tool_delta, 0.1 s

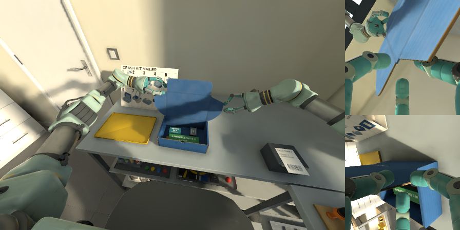R 283 379 472, -67 63 38, 26 69 -68, 23, tips 0 -20 145, 16 10 145, -17 10 145. L -51 323 552, 96 24 -11, -18 89 41, 32, tips 0 24 146, 21 -12 146, -21 -12 147. Base. Head 9 42. Camera 1412, 0 67 74, 100 0 0

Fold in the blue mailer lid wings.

R483491518502504502489t500503499i497498499m503498498 L498493527500500499500t500500500i500500500m500500500 B500500500
